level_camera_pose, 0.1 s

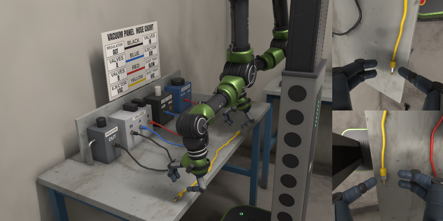R 291 623 1339, -15 99 7, -86 -16 49, 40, tips 0 -29 129, 12 28 130, -12 28 130. L 16 622 893, -40 87 28, 72 49 -49, 40, tips 0 29 130, 12 -28 131, -12 -28 130. Base. Camera 1469, -2 37 93, 100 6 0
R573656585485599507414484549040t500500500i500500500m500500500 L504656473460587528572549451040t500500500i500500500m500500500 B500500500

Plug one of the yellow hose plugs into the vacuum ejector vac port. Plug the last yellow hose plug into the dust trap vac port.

R574656584488599506416487552040t500501500m500499500 L505657470459587527574549453040t500499500
